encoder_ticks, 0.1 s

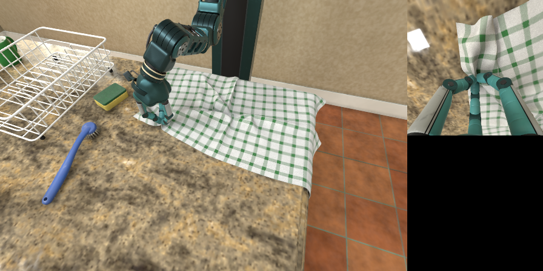R joints -1 42 76 -28 -89 -139, 629 -41 24, 0 0 -100, -69 72 0, 0, tips 0 -4 152, 10 6 152, -9 5 153. Torso joints 674. Camera 988 247 498, -57 -24 -79, -34 94 -4
2036,2522,2917,1729,1039,461,0,0,-4,152,10,6,152,-9,5,153,674

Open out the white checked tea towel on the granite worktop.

2041,2558,2906,1754,1045,408,40,0,24,131,-26,-14,121,27,-15,120,675
